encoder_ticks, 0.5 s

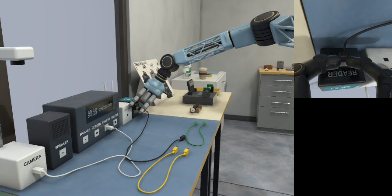R joints 76 80 62 68 -53 39 -103, 773 -616 48, 53 3 -84, 16 98 13, 8, tips 0 -16 157, 30 126 156, 0 15 161, -30 126 156. Torso joints 505. Camera 603 678 382, 11 -97 -21, -99 -11 -1
2915,2955,2751,2819,1444,2488,875,8,0,-16,157,30,126,156,0,15,161,-30,126,156,505

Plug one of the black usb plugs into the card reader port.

2908,2963,2757,2802,1449,2499,857,0,0,-9,153,30,126,156,0,3,154,-30,126,156,505
